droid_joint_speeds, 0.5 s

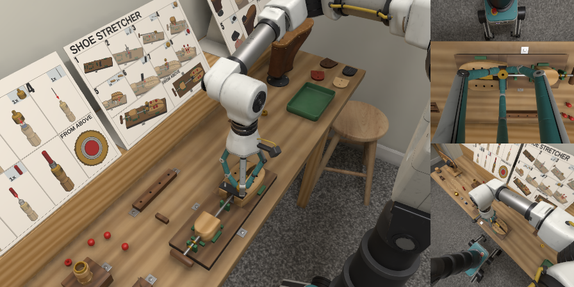R joints 83 29 -105 109 -101 74 -154, 373 -19 83, -4 1 -100, 56 83 -1, 19, tips 0 -14 199, 14 8 199, -15 9 199. Torso joints 423. Base. Camera 125 551 835, 36 -62 -69, -87 -50 0

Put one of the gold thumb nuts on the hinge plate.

[-0.02, 0.00, -0.01, -0.01, -0.02, -0.01, 0.00, 0.98, 0.000, 0.000, 0.000, -0.002, 0.001, -0.002, 0.000, 0.000, 0.000, 0.000, 0.000, 0.000, 0.000]
